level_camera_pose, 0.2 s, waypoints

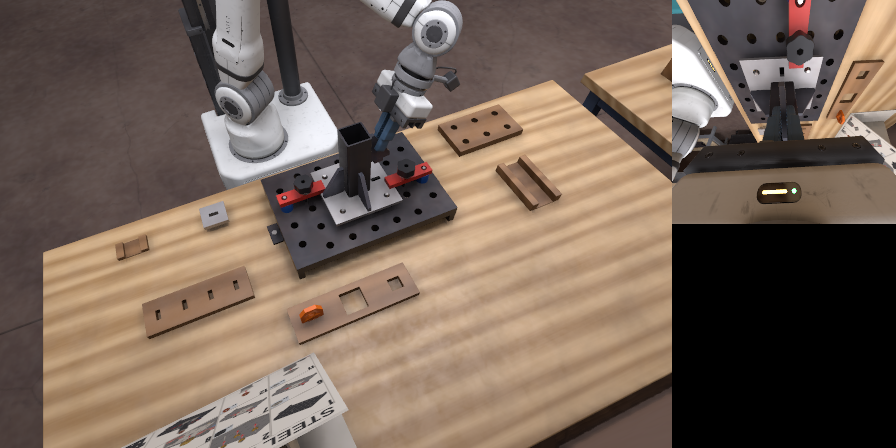R 57 566 565, -38 90 -18, 43 0 -90, 7. Base. Camera 1522, -4 83 55, 100 5 0
R514642391462590482543500410007 B500500500

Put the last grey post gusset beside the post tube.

R514653391461590483539500408000
